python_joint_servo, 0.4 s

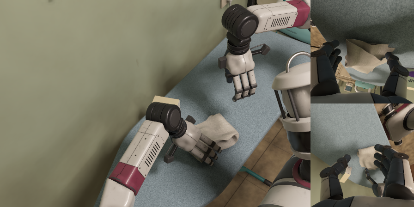R joints 147 47 92 110 -59 -105 -83, 521 -201 1034, -5 2 -100, -87 50 5, 59, tips 0 -39 145, 23 38 147, 0 38 147, -23 38 147. L joints 126 27 93 104 -65 -76 -104, 532 -16 909, -20 -36 -91, 98 -5 -19, 114, tips 0 69 144, 23 -63 147, 0 -63 147, -23 -62 147. Torso joints 69. Camera 191 434 1796, 49 -43 -76, -75 -65 -11
right.servo_j([2.565, 0.827, 1.609, 1.917, -1.031, -1.831, -1.444])
right.gripper.move(0.059)
right.move_thumb(0.000, -0.039, 0.145)
right.move_index(0.023, 0.038, 0.147)
right.move_middle(0.000, 0.038, 0.147)
right.move_ring(-0.023, 0.038, 0.147)
left.servo_j([2.197, 0.469, 1.617, 1.817, -1.128, -1.331, -1.824])
left.gripper.move(0.114)
left.move_thumb(0.000, 0.069, 0.144)
left.move_index(0.023, -0.063, 0.147)
left.move_middle(0.000, -0.063, 0.147)
left.move_ring(-0.023, -0.062, 0.147)
torso.move(0.069)

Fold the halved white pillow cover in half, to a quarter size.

right.servo_j([2.566, 0.827, 1.610, 1.916, -1.031, -1.832, -1.445])
right.gripper.move(0.060)
right.move_thumb(0.000, -0.040, 0.145)
left.servo_j([2.193, 0.460, 1.614, 1.785, -1.120, -1.340, -1.844])
left.gripper.move(0.111)
left.move_thumb(0.000, 0.067, 0.145)
left.move_index(0.023, -0.063, 0.146)
left.move_ring(-0.023, -0.063, 0.147)
